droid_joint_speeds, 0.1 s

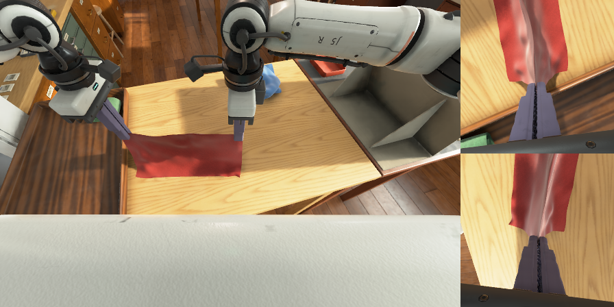R joints 90 17 -88 99 -90 92 -6, 411 -22 133, 0 0 -100, 100 -3 0, 2. L joints 88 62 -86 113 -90 93 -41, 417 284 131, 0 0 -100, -100 3 0, 2. Torso joints 357. Base. Head 0 60. Camera 136 0 510, 50 0 -87, 0 -100 0

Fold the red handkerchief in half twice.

[0.08, -0.04, 0.07, -0.17, 0.08, 0.08, -0.12, 0.99, 0.08, -0.12, 0.07, -0.22, 0.08, 0.12, -0.01, 1.00, 0.000, 0.000, 0.000, 0.00, 0.00, 0.00]
